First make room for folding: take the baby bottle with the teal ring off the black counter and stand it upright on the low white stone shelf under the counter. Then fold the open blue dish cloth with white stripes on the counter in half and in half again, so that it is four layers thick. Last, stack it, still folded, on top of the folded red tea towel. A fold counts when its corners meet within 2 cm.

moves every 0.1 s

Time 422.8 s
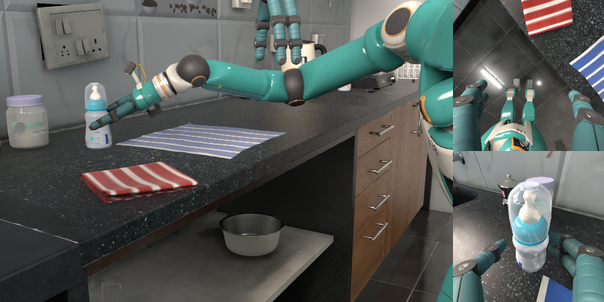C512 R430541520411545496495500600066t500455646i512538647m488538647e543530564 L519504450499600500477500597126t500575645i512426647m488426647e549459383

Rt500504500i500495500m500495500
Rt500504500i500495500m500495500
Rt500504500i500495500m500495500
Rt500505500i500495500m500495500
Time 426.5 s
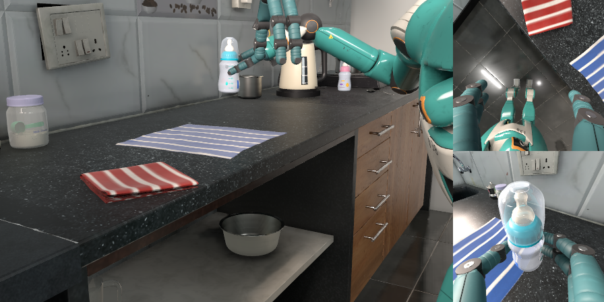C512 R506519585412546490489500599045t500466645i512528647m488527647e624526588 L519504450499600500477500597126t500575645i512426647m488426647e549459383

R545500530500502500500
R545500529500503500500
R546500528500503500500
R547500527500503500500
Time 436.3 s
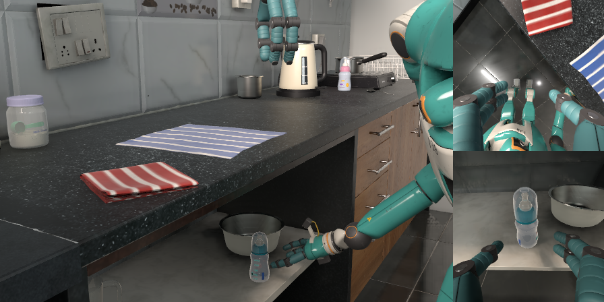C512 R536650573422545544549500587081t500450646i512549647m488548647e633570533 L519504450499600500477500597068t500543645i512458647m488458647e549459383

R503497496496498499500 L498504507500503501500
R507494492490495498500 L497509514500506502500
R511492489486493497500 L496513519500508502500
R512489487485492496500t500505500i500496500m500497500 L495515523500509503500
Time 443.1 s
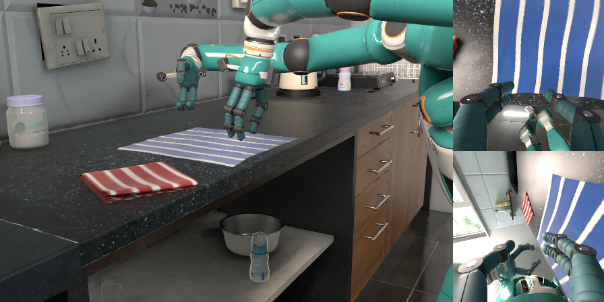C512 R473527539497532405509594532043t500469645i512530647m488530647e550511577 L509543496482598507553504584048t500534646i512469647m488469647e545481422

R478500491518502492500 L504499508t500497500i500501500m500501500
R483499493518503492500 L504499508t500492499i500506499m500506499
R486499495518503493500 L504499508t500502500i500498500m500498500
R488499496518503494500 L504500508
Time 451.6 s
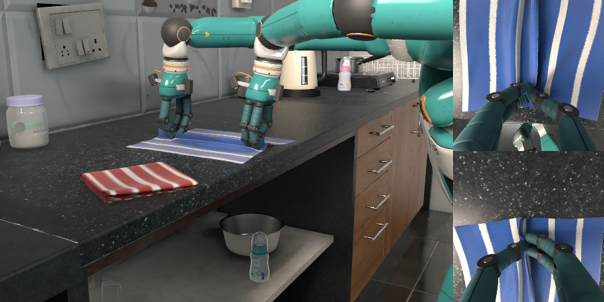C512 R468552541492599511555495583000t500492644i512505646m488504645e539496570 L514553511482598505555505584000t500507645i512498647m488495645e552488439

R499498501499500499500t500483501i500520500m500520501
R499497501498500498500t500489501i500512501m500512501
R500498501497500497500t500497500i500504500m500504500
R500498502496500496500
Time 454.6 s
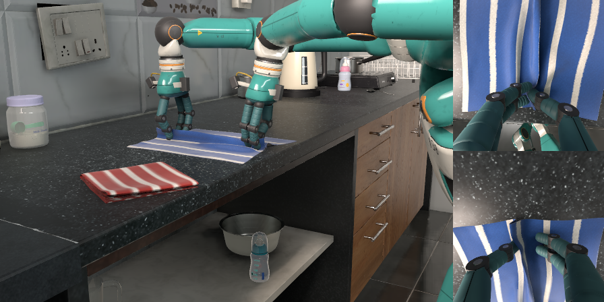C512 R469552543501600501555499583022t500480645i512519646m488519647e538497569 L514553511482598505555505584000t500507645i512498647m488495645e552488439

Rt500504500i500495500m500495500
Rt500503501i500495500m500495500
Rt500503501i500495500m500495500
Rt500503501i500495500m500495500
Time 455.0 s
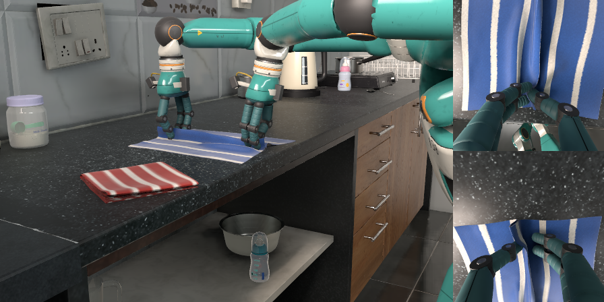C512 R469552543501600501555499583012t500484645i512513647m488513647e538497569 L514553511482598505555505584000t500507645i512498647m488495645e552488439

Rt500504500i500495500m500495500
Rt500504500i500495500m500495500
Rt500504500i500495500m500495500
Rt500504501i500495500m500495500
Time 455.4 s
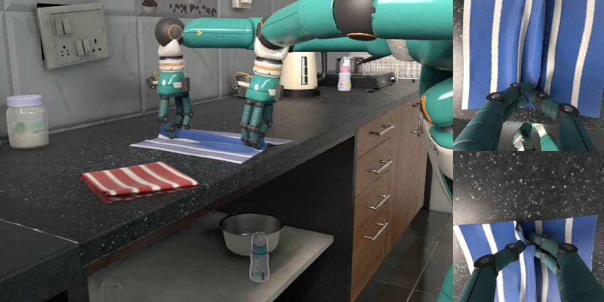C512 R469552543501600501555498583001t500489645i512507647m488507646e538497569 L514553511482598505555505584000t500507645i512498647m488495645e552488439

Rt500503501i500495500m500495500 L501504501
Rt500504500i500495500m500495500
R500505501t500499500i500495500m500494500
Rt500512494i500490495m500490495
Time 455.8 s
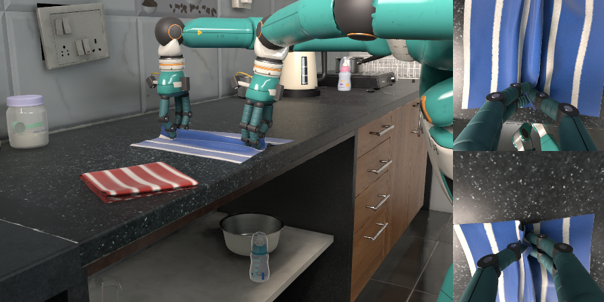C512 R469552543501600501555498583000t500491646i512504648m488504647e538497569 L515553511482598505555505584000t500507645i512498647m488495645e552488439

Rt500524487i500481490m500481490
Rt500533479i500475484m500476484
Ri500476485
Rm500476485
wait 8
R500493501 L501492501
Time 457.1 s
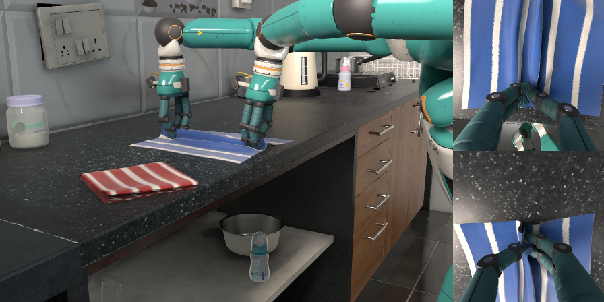C512 R469552543501600501555498583000t500492645i512502646m488503646e538497569 L515553511482598505555505584000t500507645i512498647m488495645e552488439

R500482501 L501480502
R501473502501500500500 L501471503501500499500t500473482i500525485m500520489
R503472503502500500500 L504470504502500498500t500478487i500520488m500515492
R505471506504499498500 L506469508505500496500t500483491i500516492m500511495
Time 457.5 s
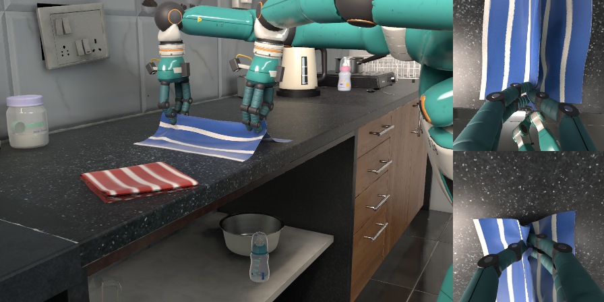C512 R470542544501600503555497583000t500492645i512502646m488503646e538493569 L516542513484598507555503584000t500507645i512498647m488496645e553483439

R506471510506499497500 L508470513507500495500t500486493i500514493m500509496
R509472514508500497500 L510472516509500494500
R512474517510500496500 L512475518510500493500
R513475518511500495500e501481499 L513477519511500493500
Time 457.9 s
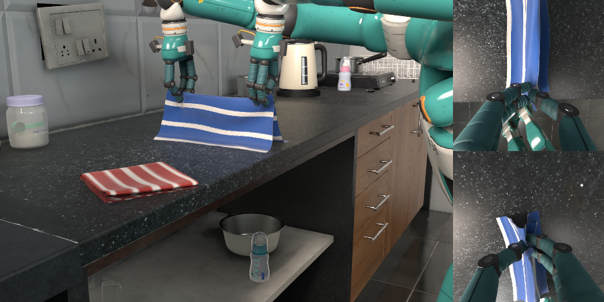C512 R474529550506599515554485583000t500493645i512502646m488503646e538487569 L520529520492598520554487583000t500508645i512498648m488495645e554478440

R513476518511499495500e503479500 L513478519511500492500
R513475519511499495500e504479500 L512477519511500492500e502498501
R513477519511500495500e505480499 L513479519511500493500e501497502
R512479517510500496500t500530480e506479499 L512481517510500494500e501498501
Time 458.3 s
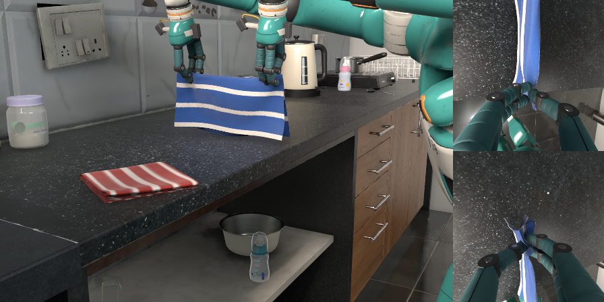C512 R479520558512595529552469580000t500493645i512502646m488503646e540478569 L525521528502594534552470580000t500508645i512498648m488495645e555477440

R510482513508499497500e506478499 L509483514508500495500
R506490507505500498500e503488499 L505491508505500496500
R501498502502500499500e501496499
R499501501
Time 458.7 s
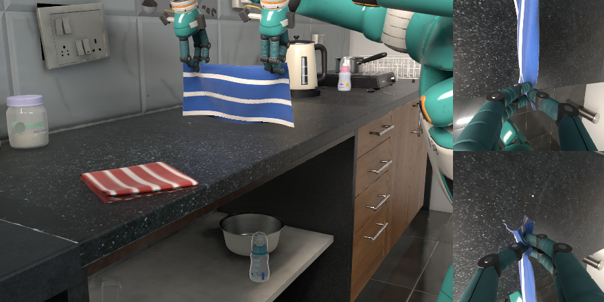C512 R482514563515591539550459576000t500493645i512502646m488503646e542472569 L529515533508590543550459576000t500508645i512498648m488495645e555476441

hold
hold
hold
L500500500
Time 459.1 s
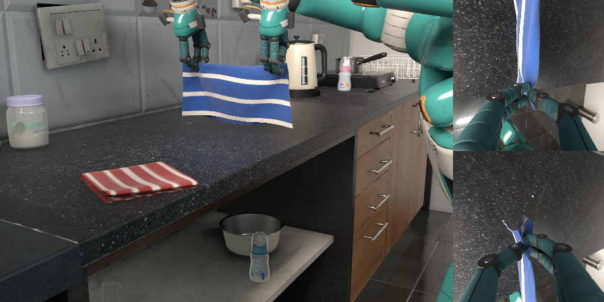C512 R482514563515591539550459576000t500493645i512502646m488503646e542472569 L529515533508590543550459576000t500508645i512498648m488495645e555476441

hold
hold
hold
hold
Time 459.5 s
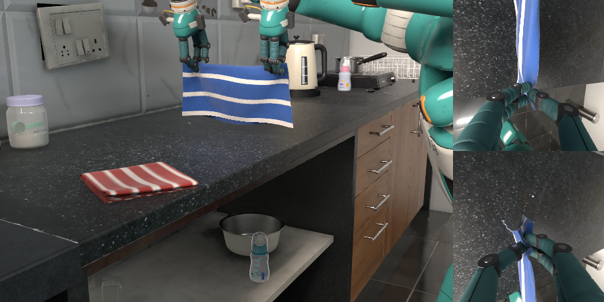C512 R482514563515591539550459576000t500493645i512502646m488503646e542472569 L529515533508590543550459576000t500508645i512498648m488495645e555476441

hold
hold
hold
hold
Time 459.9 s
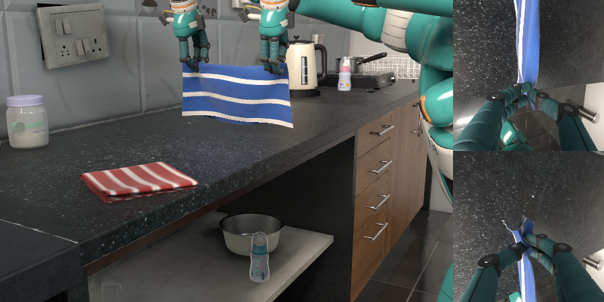C512 R482514563515591539550459576000t500493645i512502646m488503646e542472569 L529515533508590543550459576000t500508645i512498648m488495645e555476441

hold
hold
hold
hold
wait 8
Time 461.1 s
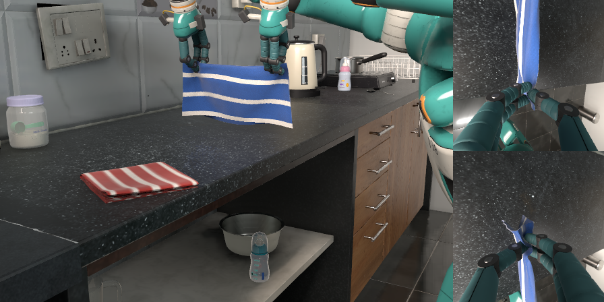C512 R482514563515591539550459576000t500493645i512502646m488503646e542472569 L529515533508590543550459576000t500508645i512498648m488495645e555476441

hold
hold
hold
hold
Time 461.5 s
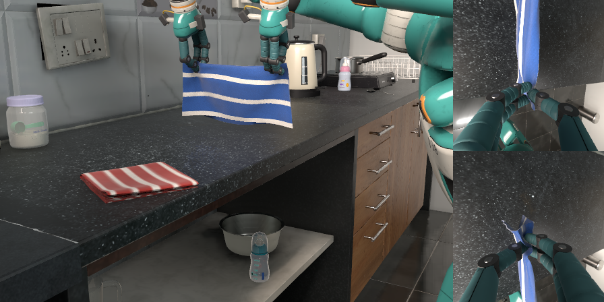C512 R482514563515591539550459576000t500493645i512502646m488503646e542472569 L529515533508590543550459576000t500508645i512498648m488495645e555476441

hold
hold
hold
hold
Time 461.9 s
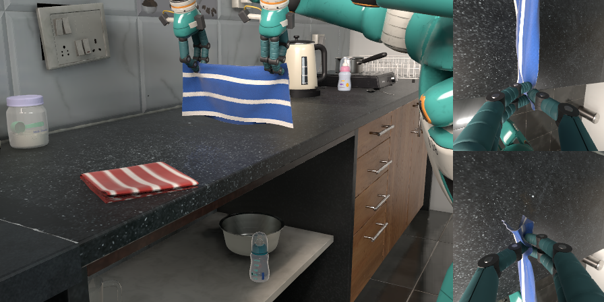C512 R482514563515591539550459576000t500493645i512502646m488503646e542472569 L529515533508590543550459576000t500508645i512498648m488495645e555476441

hold
hold
hold
hold
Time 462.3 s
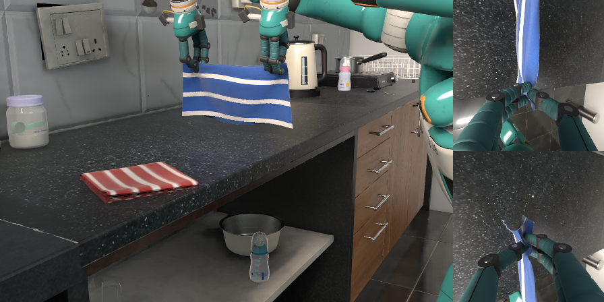C512 R482514563515591539550459576000t500493645i512502646m488503646e542472569 L529515533508590543550459576000t500508645i512498648m488495645e555476441

hold
hold
hold
hold
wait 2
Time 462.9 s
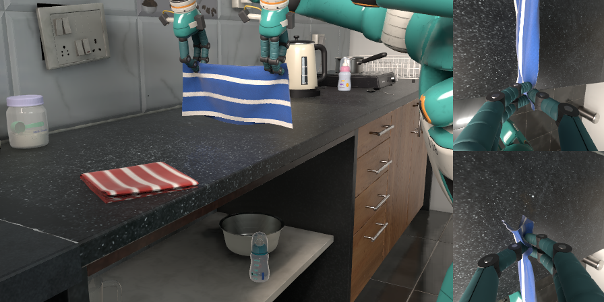C512 R482514563515591539550459576000t500493645i512502646m488503646e542472569 L529515533508590543550459576000t500508645i512498648m488495645e555476441

hold
hold
hold
R494508491 L494508491
R488516482 L488516482
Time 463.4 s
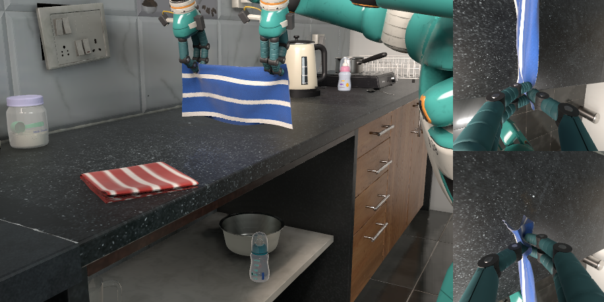C512 R481515562515591539550459577000t500493645i512502646m488503646e541472568 L528516531507590543550459576000t500508645i512498648m488495645e554477439

R485519477 L484518478500500500500
R485519477 L484518478
R486520478 L486519478
R485520479 L486520478
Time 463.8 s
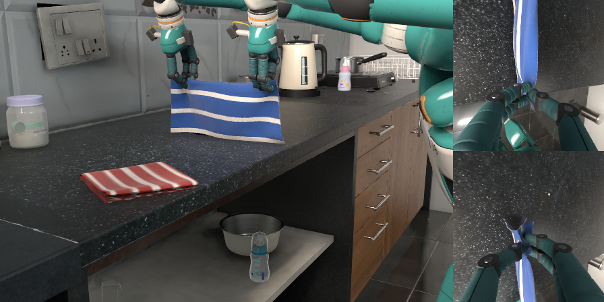C512 R475524551515591539550459576000t500493645i512502646m488503646e533476561 L521524521507590543550459576000t500508645i512498648m488495645e548483429

R485520478 L485520478
R485520479 L485520478
R486520479 L485520479
R486520479 L486520479
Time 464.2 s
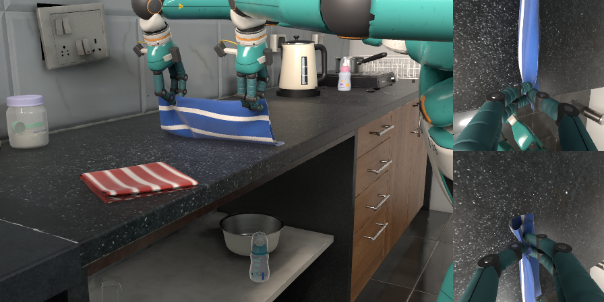C512 R468533542515591539550459576000t500493645i512502646m488503646e527481552 L515533512507590543550459576000t500508645i512498648m488495645e544488420

R486521480 L486520479
R487520480 L487520480
R487519481 L487519482
R488519482 L487518482
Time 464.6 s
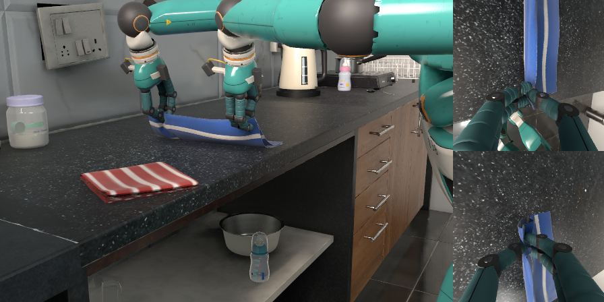C512 R463540534515591539550459576000t500493645i512502646m488503646e521486542 L510541504508590543550459576000t500508645i512498648m488495645e542494413

R488519483 L488518482
R488517483 L488518482
R489513484 L489514484
R491509487t500530481i500477486m500476486 L491509487i500514493m500509496
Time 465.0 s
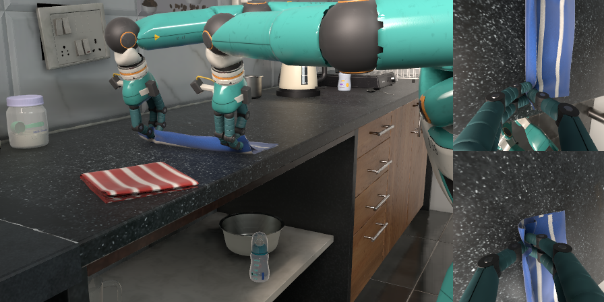C512 R457549525515591539550459576000t500493645i512502646m488503646e517491532 L504550495508590543550459576000t500508645i512498648m488495645e542499409

R495504493t500521487i500486491m500485491 L495504493t500492495i500507495m500503498
Rt500502497i500504498m500503498 Lt500504499i500493498m500493500
R500500500t500488500i500516500m500515500 Lt500512500i500484499m500486501
Rt500485501i500518501m500516500 Lt500514502i500483500m500485502
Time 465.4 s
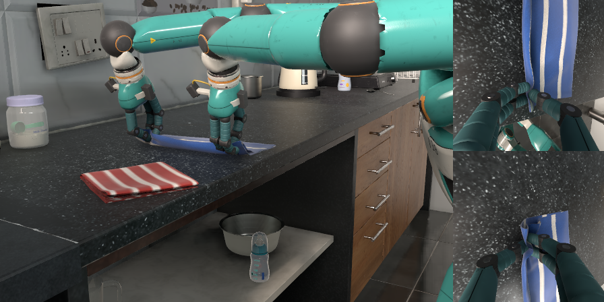C512 R456550523515591539550459576000t500491643i512507645m488508645e516492529 L502551493508590543550459576003t500511644i512492646m488490645e542499408

Rt500485502i500516501m500515501 L500500500t500511501
R500500500t500494501i500507501m500506501 Lt500505500i500494500m500495500
Lt500501500m500499500
Ri500499500
Ri500499500
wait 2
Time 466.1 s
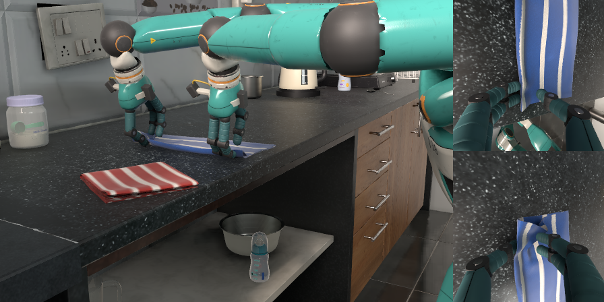C512 R456550523515591539550459576024t500479645i512520647m488520647e516492529 L502551493508590543550459576024t500521645i512480646m488480646e542499408

hold
hold
R500499499
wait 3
R498492495 L499492495
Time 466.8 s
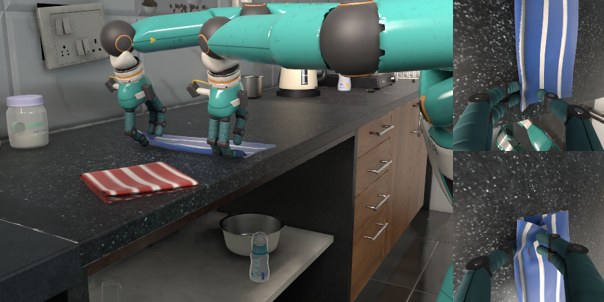C512 R456550523515591539550459576024t500479645i512520647m488520647e516491529 L502551493508590543550459576024t500521645i512480646m488480646e542499408

R496482491 L497482490
R496472490 L497473489
R498467493500501500500t500496500i500504500m500504500 L500468489
R503471496499506502500t500490500i500510500m500510500 L506469481499500500500
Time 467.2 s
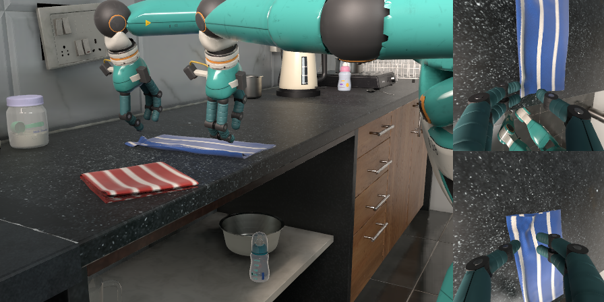C512 R455538519515591538551460576026t500478645i512521647m488521647e516486524 L502540489507590543550459576024t500521645i512480646m488480646e541493403

R508481498499512503500t500491500 L510475470498500500500
R510490499499515504500 L514482461497500501500
R511497500498516505500 L516488456496500501500
R512500501498517504500e507493519 L517491454496500500500
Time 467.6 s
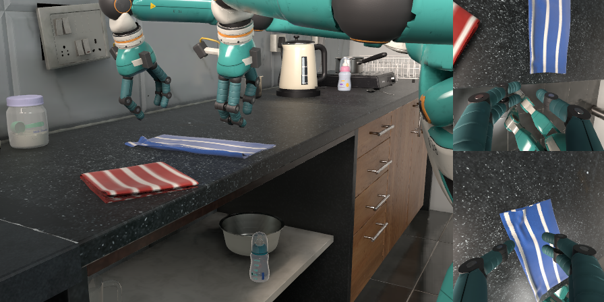C512 R459533519517593533568465565043t500469645i512530647m488530647e517483531 L508531472506592539550464578024t500521645i512480646m488480646e542488386

R512500501498517504500e506491517 L518492454496501500500
R512499500498517504500 L518492453495501500500
R512500501498517504500 L518492454496500500500
R512500501498517505500 L518491454496500500500
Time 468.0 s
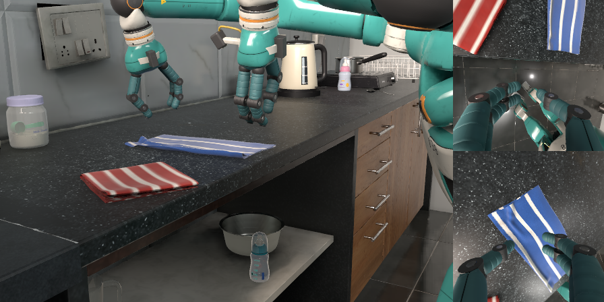C512 R464533519518595527583470548044t500469645i512530647m488530647e520481538 L515528454505594534551468580024t500521645i512480646m488480646e547485367

R512500501498516504500 L517492454496500500500
R512499501497516504500 L517492453495500500500
R512500501497517505500 L518491453495501499500
R512500501498517505500 L518491454496501500500e525491467
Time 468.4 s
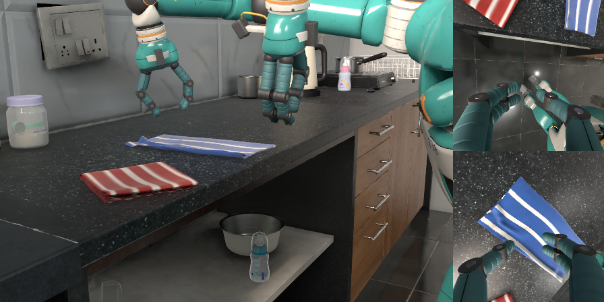C512 R470533519517597518595479523044t500469645i512530647m488530647e524480548 L524524431504596527551474582024t500521645i512480646m488480646e557483351

R512500501498517504500 L517492455496500500500e528491467
R512499501498517504500 L517491454496500500500e530491469
R512499500498516504500 L518491454496500500500e532492471
R512500501498516504500 L518492454496500500500e534494472
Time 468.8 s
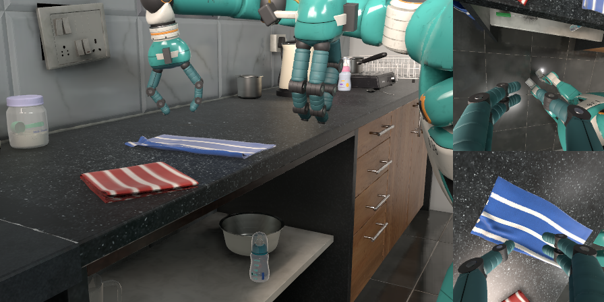C512 R475533520514598511599486499044t500469645i512530647m488530647e529479555 L533520411503597522551479583024t500521645i512480646m488480646e571479336

R512499500498517504500 L517491454495500500500e535493474
R513501501498517504500 L518492454495500500500e535493479
R512499501497516505500 L517491455496501501500e538491481
R512500500498516504500 L515494462497501500500
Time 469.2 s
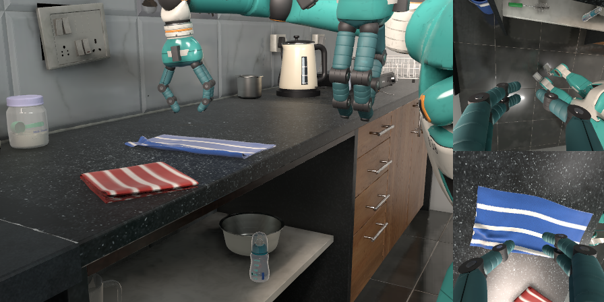C512 R481533520509599505596493474044t500469645i512530647m488530647e535477563 L541516390502599516552485584024t500521645i512480646m488480646e588475326

R512500500498517504500 L511495471497500500500
R511499501498517504500 L505496484
R511502501498515504500
R509512501498511503500
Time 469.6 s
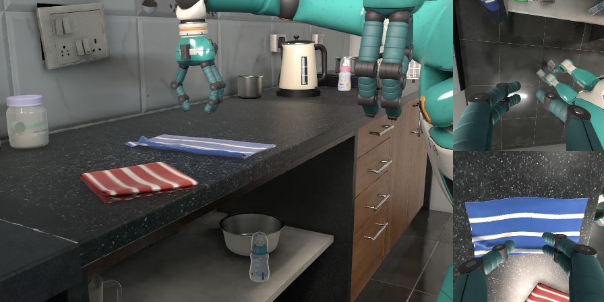C512 R486533520503600500587497451044t500469645i512530647m488530647e540477569 L544514382502599513552487585024t500521645i512480646m488480646e595474324

R506521501499507502500
R502515500
R500505500500501500500 L500500500
hold
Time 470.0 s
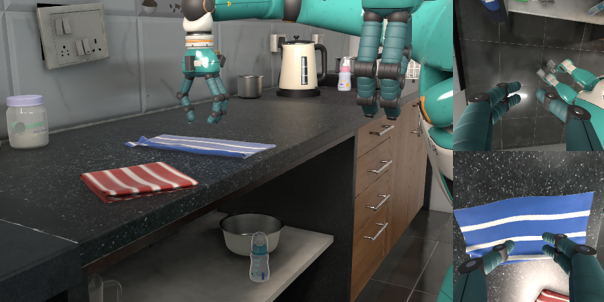C512 R487539520501600499584498445044t500469645i512530647m488530647e542478570 L544515382502599513552488585024t500521645i512480646m488480646e594474324

hold
R500511499500497500500
R499522498500494500500
R499525498500494500500
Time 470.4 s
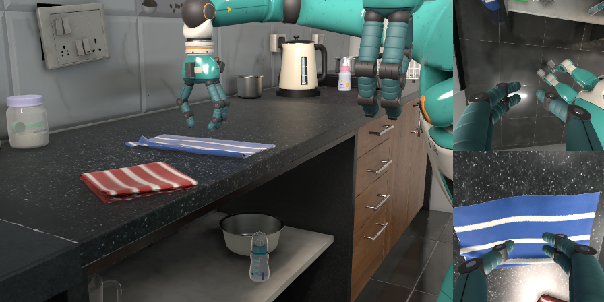C512 R487544520501600499586498449044t500469645i512530647m488530647e541479570 L544515382502599513552488585024t500521645i512480646m488480646e594474324

R499523499500496500500
R500519499
R500514500500499500500
R500508500
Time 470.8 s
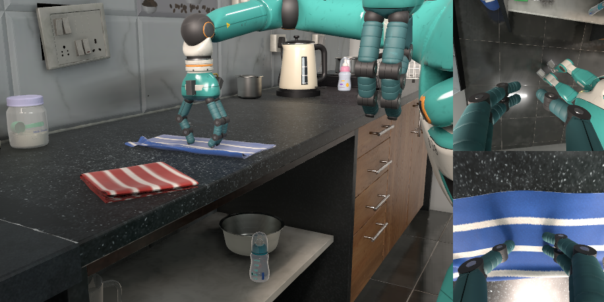C512 R487552519502600499588498452044t500469645i512530647m488530647e540482570 L544515382502599513552488585024t500521645i512480646m488480646e595474324

hold
hold
hold
Rt500504500i500495500m500495500
hold
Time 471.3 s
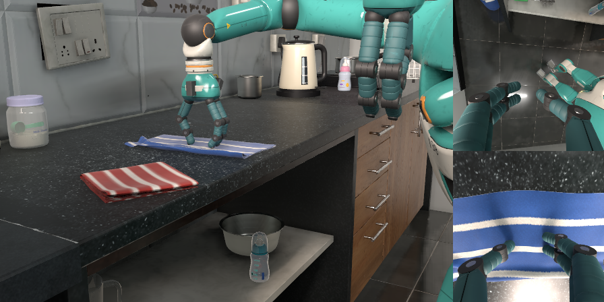C512 R487552519501600499588499452043t500470645i512529647m488530647e540482570 L544515382502599513552488585024t500521645i512480646m488480646e595474324

Rt500504500i500495500m500495500
Rt500504500i500495500m500495500
Rt500504500i500495500m500495500
Rt500504500i500495500m500495500
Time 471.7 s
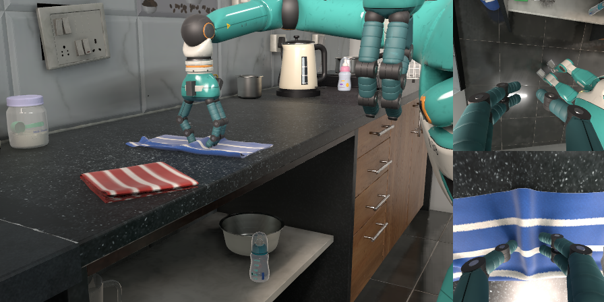C512 R487552519501600499588499452033t500474645i512524646m488524646e540482570 L544515382502599513552488585024t500521645i512480646m488480646e594474324

Rt500504500i500495500m500495500
Rt500504500i500495500m500495500
Rt500504500i500496500m500496500
Rt500504500i500496500m500496500
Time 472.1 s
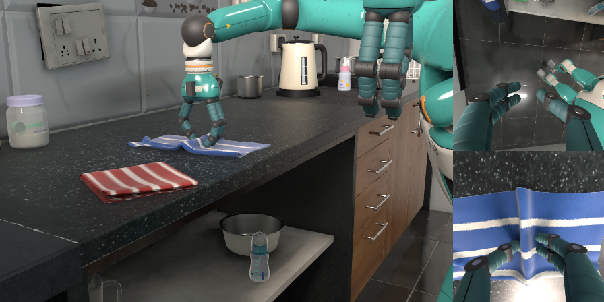C512 R486552519501600499588499452024t500478645i512519646m488519646e540482570 L544515382502599513552488585024t500521645i512480646m488480646e594474324

Rt500504500i500496500m500496500
Ri500496500m500496500
Rt500503501i500496501m500496501
Rt500503501i500496501m500496501
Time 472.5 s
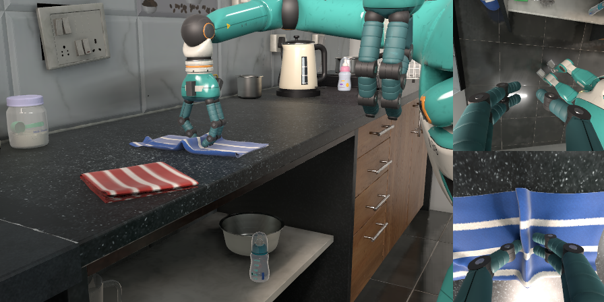C512 R486552519501600499588499452014t500482645i512514646m488514646e540482570 L544515382502599513552488585024t500521645i512480646m488480646e594474324

Rt500504500i500496500m500496500
Rt500505500i500495500m500495500
Rt500505500i500495500m500495500
Ri500495500m500495500
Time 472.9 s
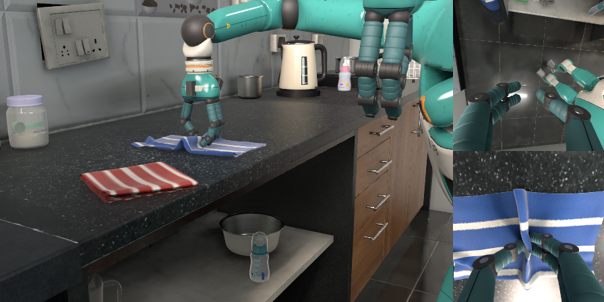C512 R486552519501600499588499452006t500487645i512509647m488510646e540482570 L544515382502599513552488585024t500521645i512480646m488480646e594474324

Rt500504500i500495500m500495500
Rt500504500i500495500m500495500
Rt500505500i500495500m500495500
Rt500500499i500494500m500494500
Rt500508497i500493497m500494497
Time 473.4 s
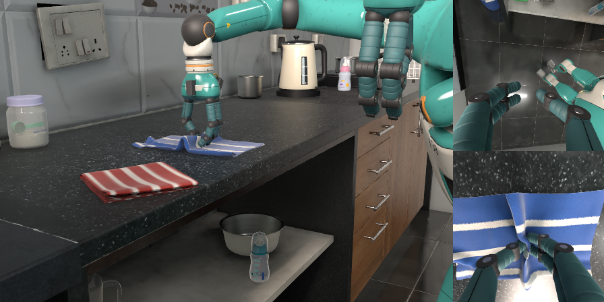C512 R487552519501600499588499452000t500488646i512505648m488504648e540482570 L544515382502599513552488585024t500521645i512480646m488480646e595474324

Rt500520490i500484492m500484492
Rt500531482i500477486m500477486
Rt500533479i500474484m500475485
hold
Ri500475485
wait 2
